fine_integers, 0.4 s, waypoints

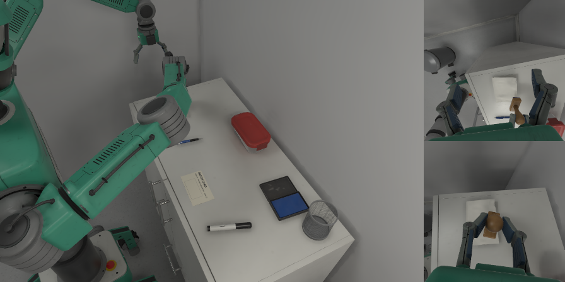R 612 206 947, 28 55 -79, 89 -45 0, 28. L 595 381 978, 0 0 -100, 99 -15 0, 116. Base. Camera 161 -704 1709, 38 56 -73, 83 -56 1
61224,20648,94680,-22907,-14090,-7822,2757,59550,38062,97835,23785,20486,-47,11558,0,0,0

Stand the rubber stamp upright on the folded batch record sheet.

61458,22868,93225,-22326,-14702,-7604,1835,59547,38010,97854,23786,20488,-52,11560,-10,7,0
